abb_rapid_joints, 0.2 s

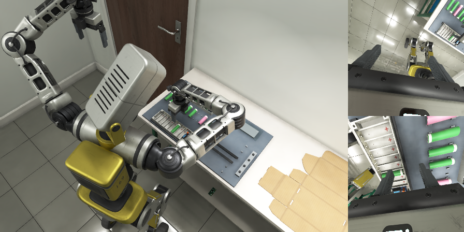R joints 98 30 -106 105 -86 76 0, 411 -89 68, 0 0 -100, 96 -28 0, 59. L joints 163 44 -126 85 -44 115 -145, 343 282 448, 0 0 -100, 0 -100 0, 110. Torso joints 377. Base. Camera -281 -384 1076, 54 25 -80, 44 -90 2
T_ROB_R: MoveAbsJ [97.9,29.9,-106.1,105.4,-86.4,76.5,0.4], vmax, fine, tool0;
T_ROB_R: g_MoveTo 59.3;
T_ROB_L: MoveAbsJ [162.8,44.3,-125.6,85.3,-44.0,115.1,-144.7], vmax, fine, tool0;
T_ROB_L: g_MoveTo 110.0;
Set_torso [377.3];
Set_base [0.0,0.0,0.0];

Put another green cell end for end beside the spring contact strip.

T_ROB_R: MoveAbsJ [97.0,24.5,-105.7,92.1,-84.0,77.0,-7.7], vmax, fine, tool0;
T_ROB_R: g_MoveTo 69.2;
T_ROB_L: MoveAbsJ [162.8,44.3,-125.6,85.2,-44.0,115.2,-144.7], vmax, fine, tool0;
Set_base [-0.2,0.0,0.0];
